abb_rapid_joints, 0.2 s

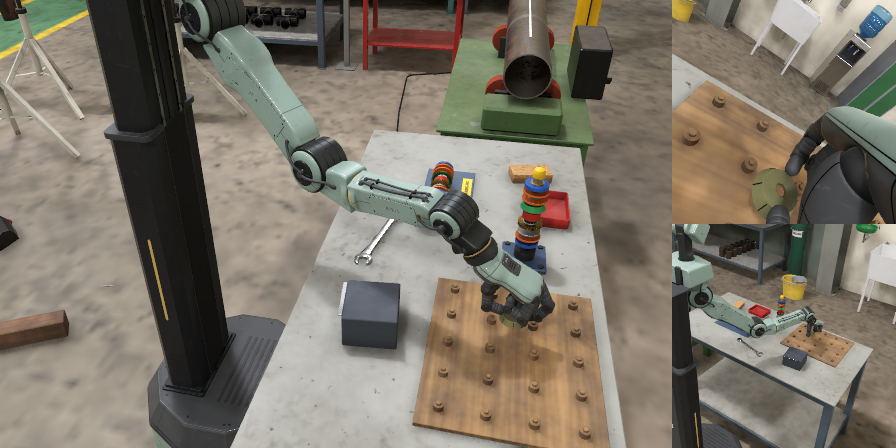R joints 29 44 56 14 -63 -21, 785 -322 49, 5 1 -100, 98 -18 4, 22, tips 22 28 129, 23 84 131, 8 54 77, -13 52 68. Torso joints 672. Base. Camera 675 -1280 894, -21 80 -56, 97 24 -2
MoveAbsJ [29.4,44.2,55.6,14.3,-62.9,-21.1], vmax, fine, tool0;
g_MoveTo 22.0;
Set_thumb [22.4,27.9,129.2];
Set_index [23.0,84.1,131.1];
Set_middle [7.8,54.0,76.9];
Set_ring [-13.4,51.5,68.4];
Set_torso [671.6];
Set_base [0.0,0.0,0.0];

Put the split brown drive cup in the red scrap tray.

MoveAbsJ [28.4,41.3,66.5,15.4,-71.3,-22.0], vmax, fine, tool0;
g_MoveTo 6.6;
Set_thumb [23.2,36.9,126.1];
Set_index [24.5,75.0,127.7];
Set_middle [7.8,54.0,75.4];
Set_ring [-13.4,51.6,68.5];
Set_base [0.1,0.0,0.0];
